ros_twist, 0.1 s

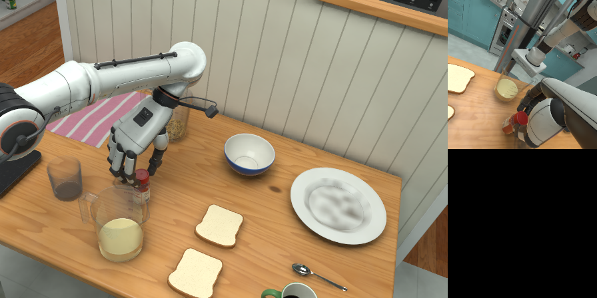R 283 -519 104, -1 0 -100, -35 94 0, 29, tips 20 41 176, 30 91 178, 5 92 178, -18 86 173, -39 89 155. Camera -394 -322 873, 63 -38 -68, -40 -91 14

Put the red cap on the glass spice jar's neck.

twist: {linear: {x: -0.003, y: 0.003, z: 0.029}, angular: {x: 0.00, y: 0.00, z: 0.00}}
gripper: {position: 0.014}
thumb: {thumb_x: -0.007, thumb_y: -0.025, thumb_z: 0.009}
index: {index_x: 0.000, index_y: 0.000, index_z: 0.000}
middle: {middle_x: 0.000, middle_y: 0.000, middle_z: 0.000}
ring: {ring_x: 0.000, ring_y: 0.000, ring_z: 0.000}
little: {little_x: 0.000, little_y: 0.000, little_z: 0.000}
